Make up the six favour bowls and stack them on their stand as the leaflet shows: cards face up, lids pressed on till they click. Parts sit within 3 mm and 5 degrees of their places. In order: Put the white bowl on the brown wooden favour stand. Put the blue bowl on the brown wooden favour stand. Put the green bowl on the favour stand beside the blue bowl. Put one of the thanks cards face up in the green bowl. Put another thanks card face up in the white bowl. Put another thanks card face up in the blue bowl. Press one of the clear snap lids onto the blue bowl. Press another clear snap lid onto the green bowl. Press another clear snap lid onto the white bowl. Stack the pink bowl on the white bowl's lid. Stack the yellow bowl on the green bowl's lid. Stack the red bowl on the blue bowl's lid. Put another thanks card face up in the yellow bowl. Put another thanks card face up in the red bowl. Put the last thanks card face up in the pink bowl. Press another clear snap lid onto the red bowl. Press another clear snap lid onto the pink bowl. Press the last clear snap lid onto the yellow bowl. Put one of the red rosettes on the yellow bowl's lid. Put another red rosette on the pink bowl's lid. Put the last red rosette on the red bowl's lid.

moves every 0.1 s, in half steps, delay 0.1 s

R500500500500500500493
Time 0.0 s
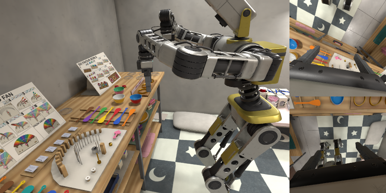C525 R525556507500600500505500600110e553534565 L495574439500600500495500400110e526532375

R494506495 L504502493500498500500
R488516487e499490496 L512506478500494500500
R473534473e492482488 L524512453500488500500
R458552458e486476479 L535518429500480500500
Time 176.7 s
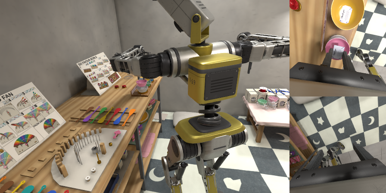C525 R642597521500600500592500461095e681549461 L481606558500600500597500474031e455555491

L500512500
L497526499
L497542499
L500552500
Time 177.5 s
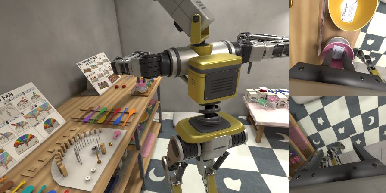C525 R642597521500600500592500461095e681549461 L480618558500600500597500474031e455561490

hold
hold
L500498500500500500493
hold
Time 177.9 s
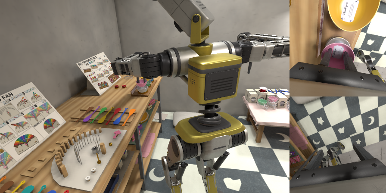C525 R642597521500600500592500461095e681549461 L480618558500600500597500474034e456561490

hold
hold
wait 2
R511510507500504500473 L500486500500500500505
R526522517500512500500 L500466500
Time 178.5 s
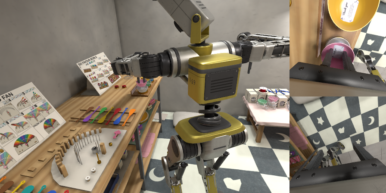C525 R642598522500600500592500460077e681549461 L480617558500600500597500474036e455560490

R546540532500520500500 L496442493500498500496
R561554543500528500500 L491430480
R570562550500532500500 L478444453500494500500
R574562552500534500500 L466470428500492500500
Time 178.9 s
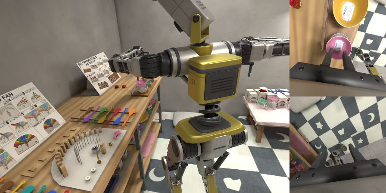C525 R654608530500600499583500444068e681548463 L478605553500600501597500476032e450555487

R574562552502532499500 L456486410499490498500
R570560550502530499500 L454490402499488498500
R554546538502524499500 L454492399497488499504
R533528525502516499500 L454494399497488499500
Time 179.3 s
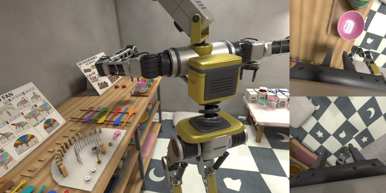C525 R669620540500600499569500427068e680548471 L468602534500600501599500484033e435555469

R516514512502508499500 L453494400500488500500
L453494400500488500497
L453494400497488499500
L453494400497488499500
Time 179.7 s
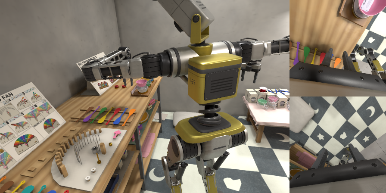C525 R671622541500600500566500425068e680548472 L458600513500600501600500492033e426553448

L453494400497490499500
L453494400499490498500
L453492400499488498500
L454492402498488501500
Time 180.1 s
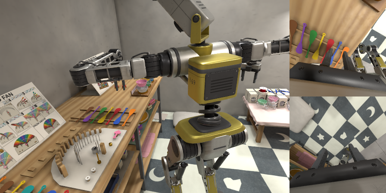C525 R671622541500600500566500425068e680548472 L448599492501600501600499501033e424548423

L455492404498488501500
L458494411500490500500
L468496431500492500500e528488424
L480496456e521496451
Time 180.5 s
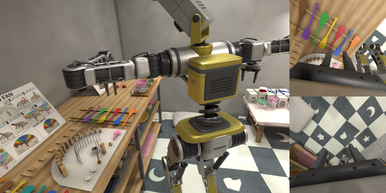C525 R671622541500600500566500425068e680548472 L439597474500600501600500508033e430543402

L489498481497498499500
hold
hold
hold
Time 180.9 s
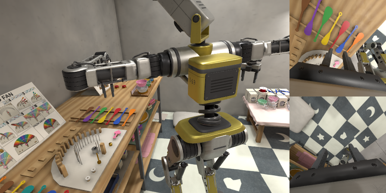C525 R671622541500600500566500425068e680548472 L438597471500600500600500509033e431543399

B501500499
B506500494
B515500483
B526499470
R501502502 L500500504 B537499458
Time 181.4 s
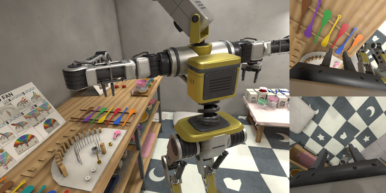C525 R673622541500600500564500423068e680548472 L438597479500600500600500506033e428543411

B546498447
B553497438
R502502499 B559496431
L503500503 B564496426
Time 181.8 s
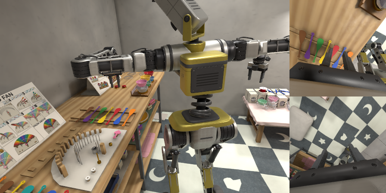C525 R686622540500600500550500413068e682548471 L444597517500600500599500490033e423543455

B566495423
B567495422
R501500498 B566495422
B564496425
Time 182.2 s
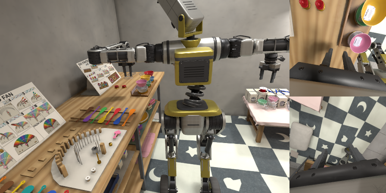C525 R704622536500600500529500404068e684548469 L463597569500600499595500467033e429543514

B559496431
B553497439
R500500500 B545497447
L499500497 B536498457
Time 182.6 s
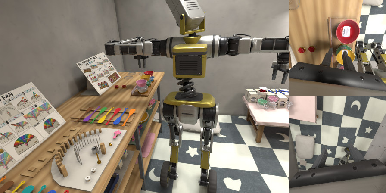C525 R718622528500600500510500400068e685548467 L489597609500600499586500449033e443543559

R500500500 L497500497 B526499469
R500500500 B516500482
R499498502 B507500495
R499498502 B505500507
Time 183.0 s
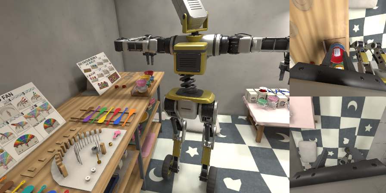C525 R724622525500600500502500400068e686548467 L501597623500600499582500442033e449543573

B511501520
L500500500 B521501533
R500502506 L499502502 B529501545
L497500501 B536502555
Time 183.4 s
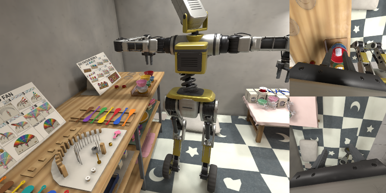C525 R725622542500600500509500400068e693548485 L496597623500600500586500448033e448543569

R499500502 B541502563
B545503570
R501500503 B548503575
B550504578
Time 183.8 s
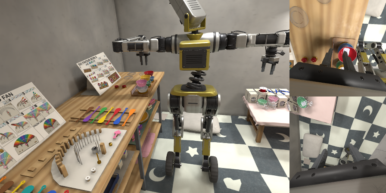C525 R723622589500600500528500404068e703548529 L483597624500600500594500466033e446543561

R499500502 L498502499 B550504578
B548503576
B545503573
B542503567
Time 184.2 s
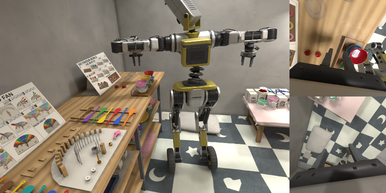C525 R710622643500600500549500413068e704548580 L467597623500600500599500488033e446543553

L500500500 B537502559
B531501549
R502500496 B524501538
L500498500 B517501526
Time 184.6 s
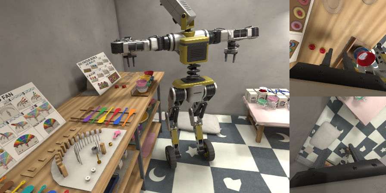C525 R692622679500600500563500422068e698548613 L457597619500600500600500505033e447543547

L501500502 B508500514
R502498496 B502500506
B499500506
B498500512
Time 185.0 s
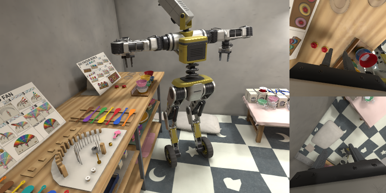C525 R688622686500600500566500425068e696548618 L455597618500600500600500509033e447543546

R499500503 B497500521
R499500503 B497500528
B497500535
B496499540
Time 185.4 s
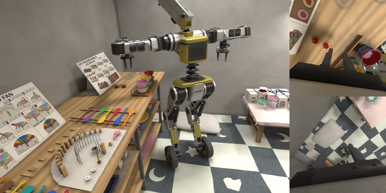C525 R680622693500600500570500429068e693548626 L452597609500600500599500515033e451543535

L499500498 B495499546
R500500500 B494500552
B493500558
R498500501 B493500563
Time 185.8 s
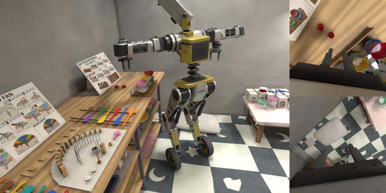C525 R664622705500600500580500440068e685548642 L450597589500600500596500529033e460543514

B492499568
B492499572
B491499575
L500500498 B491500578
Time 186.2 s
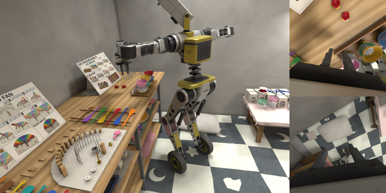C525 R637622718500600500590500457068e670548661 L451597561500600500588500548033e477543489

R498500500 B491500581
B491499584
B490499585
B490499586
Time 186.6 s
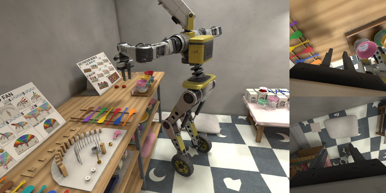C525 R602622726500600500598500480068e648548679 L460597528500600500574500568033e503543464

B490499586
B490499587
B490500586
B490500584
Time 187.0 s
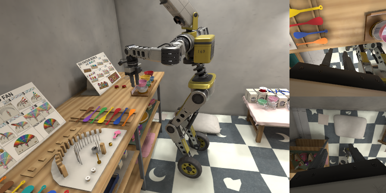C525 R565622725500600500600500506068e622548691 L478597497500600500554500584033e535543447

B491499582
B491499581
B491499578
B491500574
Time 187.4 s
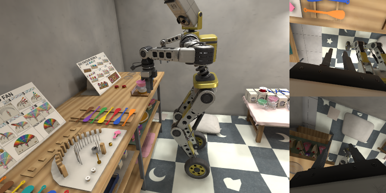C525 R531622715500600500595500530068e595548696 L502597473500600500532500595033e569543438

B492500570
B493499566
B493499561
R501500501 B493500556
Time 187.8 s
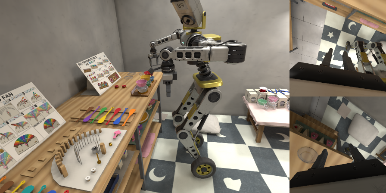C525 R505622700500600500587500549068e572548695 L526597458500600500512500599033e598543437

L498500501 B494500550
B495500544
B496500538
R501500502 B496500532
